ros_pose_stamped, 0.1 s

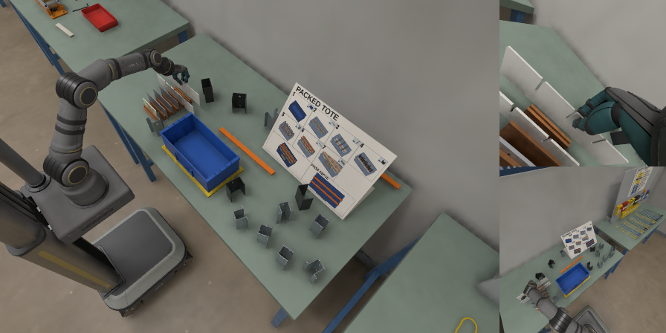R 611 144 95, 0 0 -100, 100 -2 0, 0, tips 13 35 104, 18 44 105, 5 45 105. Base. Camera 135 -785 1031, 36 38 -85, 73 -68 0
pose: {position: {x: 0.6108, y: 0.1437, z: 0.0952}, orientation: {x: 0.713, y: 0.701, z: -0.003, w: 0.000}}
gripper: {position: 0.0000}
thumb: {thumb_x: 0.0130, thumb_y: 0.0353, thumb_z: 0.1042}
index: {index_x: 0.0180, index_y: 0.0444, index_z: 0.1054}
middle: {middle_x: 0.0049, middle_y: 0.0453, middle_z: 0.1047}
base: {forward: 0.0000, left: 0.0000, turn_left: 0.000}

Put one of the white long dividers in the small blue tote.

pose: {position: {x: 0.6113, y: 0.1438, z: 0.1003}, orientation: {x: 0.713, y: 0.701, z: -0.003, w: 0.000}}
thumb: {thumb_x: 0.0167, thumb_y: 0.0645, thumb_z: 0.0879}
index: {index_x: 0.0159, index_y: 0.0254, index_z: 0.0955}
middle: {middle_x: 0.0039, middle_y: 0.0371, middle_z: 0.1004}
base: {forward: 0.0002, left: 0.0002, turn_left: 0.000}
